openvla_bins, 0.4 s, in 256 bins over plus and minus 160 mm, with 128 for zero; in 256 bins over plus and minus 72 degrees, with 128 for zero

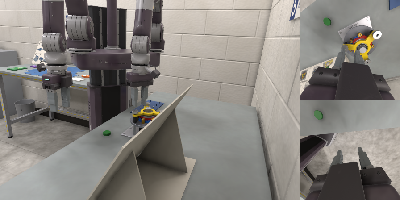R -330 22 748, -5 95 31, -31 28 -91, 50. L -43 10 818, -4 95 31, 86 -12 49, 31. Base. Camera 409, 4 -95 -31

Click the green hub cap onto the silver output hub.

175 155 158 127 138 131 124 156 117 147 131 65 108 83 128 128 128
